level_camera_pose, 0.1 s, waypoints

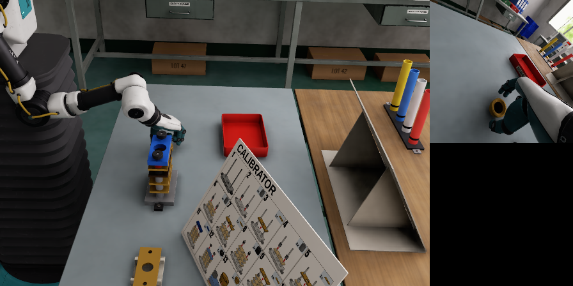R -129 855 1176, 0 100 1, 78 0 62, 63, tips 15 8 124, 24 86 126, 6 86 126, -10 40 66, -21 39 59. Base. Camera 1683, 2 58 81, 100 -3 0
R468714544500600501578500562063t500500500i500500500m500500500r500500500l500500500 B500500500

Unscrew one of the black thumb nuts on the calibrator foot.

R468708544500600501578500562063m500501500l500500499
